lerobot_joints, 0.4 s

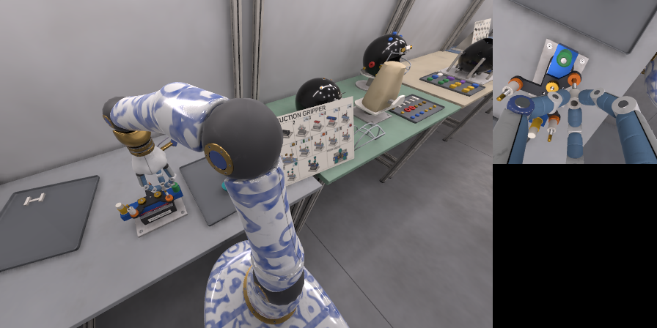R joints -10 12 15 98 -3 70 -149, 447 166 189, 0 0 -100, -100 9 0, 13, tips 0 -15 145, 12 7 145, -12 7 145. Torso joints 513. Base. Head -30 47. Camera 9 111 657, 59 -34 -73, -50 -87 0
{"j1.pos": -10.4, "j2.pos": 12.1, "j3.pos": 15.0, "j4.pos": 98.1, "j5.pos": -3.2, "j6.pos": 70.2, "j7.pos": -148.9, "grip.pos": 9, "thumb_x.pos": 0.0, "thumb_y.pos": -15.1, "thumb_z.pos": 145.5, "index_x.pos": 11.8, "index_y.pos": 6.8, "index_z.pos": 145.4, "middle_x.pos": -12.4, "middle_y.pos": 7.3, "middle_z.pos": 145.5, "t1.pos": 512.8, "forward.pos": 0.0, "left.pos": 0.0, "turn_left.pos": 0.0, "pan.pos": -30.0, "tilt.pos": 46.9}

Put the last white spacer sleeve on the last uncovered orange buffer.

{"j1.pos": -10.6, "j2.pos": 12.3, "j3.pos": 15.1, "j4.pos": 98.3, "j5.pos": -3.2, "j6.pos": 69.9, "j7.pos": -148.5, "grip.pos": 0, "thumb_x.pos": 0.0, "thumb_y.pos": -8.0, "thumb_z.pos": 142.3, "index_x.pos": 4.6, "index_y.pos": 2.5, "index_z.pos": 141.3, "middle_x.pos": -4.4, "middle_y.pos": 1.2, "middle_z.pos": 140.5, "t1.pos": 512.8, "forward.pos": 0.0, "left.pos": 0.0, "turn_left.pos": 0.0, "pan.pos": -30.0, "tilt.pos": 46.9}
